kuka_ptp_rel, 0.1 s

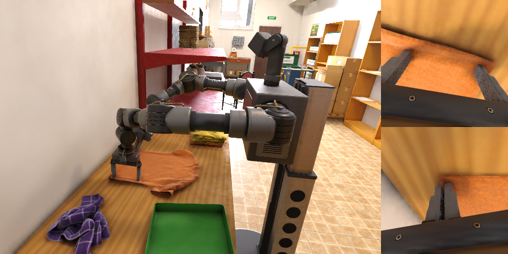R joints 95 16 -123 72 -40 3 61, 699 -146 821, 34 20 -92, -94 3 -34, 4. L joints 90 5 -110 54 -72 10 52, 648 128 817, 5 0 -100, 100 1 5, 104. Torso joints 680. Base. Camera 270 978 1414, 10 -93 -36, -99 -12 4

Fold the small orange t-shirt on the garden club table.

R: PTP_REL {A1 0.00, A2 -0.05, A3 0.00, A4 -0.02, A5 -0.03, A6 0.00, A7 0.02}
R: GRIP(0.5)
L: PTP_REL {A1 0.00, A2 -0.01, A3 -0.02, A4 -0.15, A5 0.01, A6 0.08, A7 -0.12}
L: GRIP(104.2)
